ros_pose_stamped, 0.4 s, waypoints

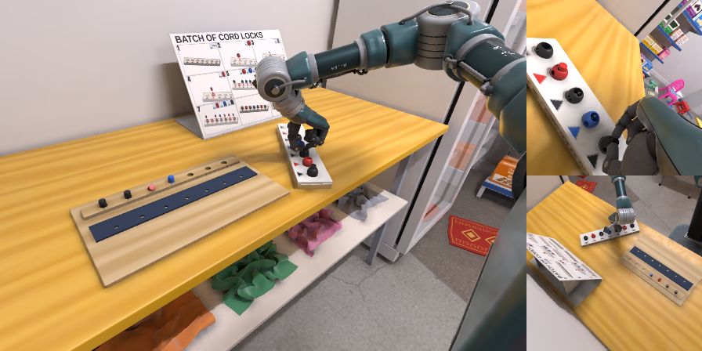R 506 -303 33, -7 -2 -100, -30 -95 4, 2, tips 18 34 106, 19 56 108, 6 45 62, -10 43 55, -22 42 51. Base. Camera 138 249 367, 57 -62 -53, -71 -70 4
pose: {position: {x: 0.5059, y: -0.3032, z: 0.0329}, orientation: {x: 0.988, y: -0.153, z: -0.031, w: 0.016}}
gripper: {position: 0.0016}
thumb: {thumb_x: 0.0179, thumb_y: 0.0341, thumb_z: 0.1061}
index: {index_x: 0.0185, index_y: 0.0564, index_z: 0.1076}
middle: {middle_x: 0.0063, middle_y: 0.0451, middle_z: 0.0625}
ring: {ring_x: -0.0099, ring_y: 0.0432, ring_z: 0.0555}
little: {little_x: -0.0216, little_y: 0.0415, little_z: 0.0507}
base: {forward: 0.0000, left: 0.0000, turn_left: 0.000}

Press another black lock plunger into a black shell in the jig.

pose: {position: {x: 0.5062, y: -0.3031, z: 0.0333}, orientation: {x: 0.988, y: -0.153, z: -0.031, w: 0.016}}
gripper: {position: 0.0034}
thumb: {thumb_x: 0.0179, thumb_y: 0.0331, thumb_z: 0.1061}
index: {index_x: 0.0185, index_y: 0.0574, index_z: 0.1076}
middle: {middle_x: 0.0063, middle_y: 0.0451, middle_z: 0.0624}
ring: {ring_x: -0.0100, ring_y: 0.0435, ring_z: 0.0553}
little: {little_x: -0.0212, little_y: 0.0415, little_z: 0.0507}
base: {forward: 0.0001, left: 0.0000, turn_left: 0.000}
